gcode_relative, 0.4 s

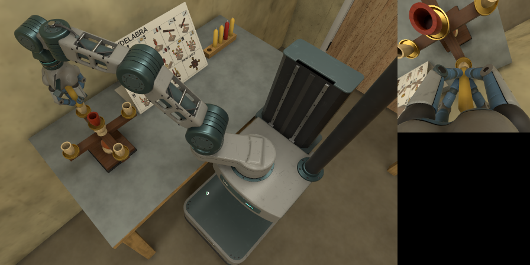R 379 -549 223, 0 0 -100, 30 -95 0, 16, tips 0 -16 157, 17 0 157, 0 19 157, -18 0 157. Base. Camera 476 146 938, -37 -36 -86, -72 70 1

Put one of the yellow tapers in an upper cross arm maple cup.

G91 G1 X-0.1 Y1.1 Z-6.8 A0.0 B0.0 C0.0 S17.8
M100 (thumb) 0.0 -13.9 5.8
M100 (index) 19.0 0.0 9.0
M100 (middle) 0.0 21.2 10.1
M100 (ring) -19.9 0.0 8.9
